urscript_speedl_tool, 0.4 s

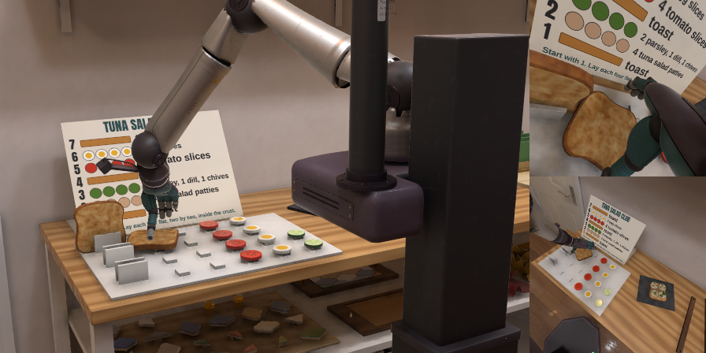R -257 481 1440, 0 100 0, -5 0 100, 96, tips 15 -28 113, 21 122 113, 3 122 114, -12 124 111, -29 119 90. Base. Camera 529, 0 24 97, 100 1 0

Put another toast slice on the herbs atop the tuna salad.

speedl(in_tool([0.001, 0.000, 0.037, 0.00, 0.00, 0.00]), a=5)
rq_move(0)
set_thumb([0.000, 0.000, 0.000])
set_index([0.000, 0.000, 0.000])
set_middle([0.000, 0.000, 0.000])
set_ring([0.000, 0.000, 0.000])
set_little([0.000, 0.000, 0.000])
set_base([0.000, 0.000, 0.000])
